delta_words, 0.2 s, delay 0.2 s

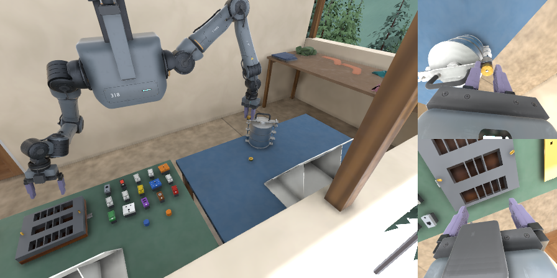R -694 685 556, -11 97 -22, -93 -18 -32, 94. L 227 648 1077, 0 100 0, -83 0 56, 31. Base. Camera 835, -2 60 80, 100 3 0

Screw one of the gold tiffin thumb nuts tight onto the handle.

R right 0 L right 0 ccw 49 B500500500
